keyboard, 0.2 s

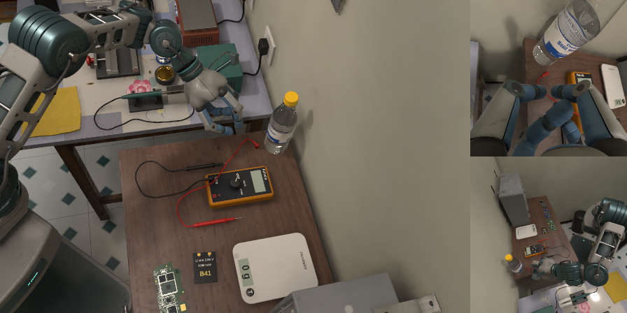R 64 846 551, 61 71 -35, -49 -1 -87, 21, tips 0 -18 157, 18 0 158, 0 22 158, 24 0 112. Camera 923, 7 88 47, 100 -8 0

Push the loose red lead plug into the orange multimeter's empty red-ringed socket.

> d10 f11 s3 x1 ring 0 0 -3
